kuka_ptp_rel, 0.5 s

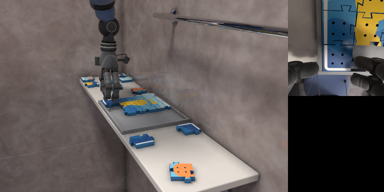R joints 115 19 -125 113 -60 16 -90, 661 -52 38, -8 -4 -100, -2 -100 5, 53, tips 0 -39 162, 15 38 166, -15 35 163. Torso joints 581. Base. Camera 393 -1073 403, 36 87 -33, 92 -38 0

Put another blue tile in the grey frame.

PTP_REL {A1 0.63, A2 0.06, A3 0.47, A4 0.17, A5 -0.41, A6 0.69, A7 0.15}
GRIP(53.3)
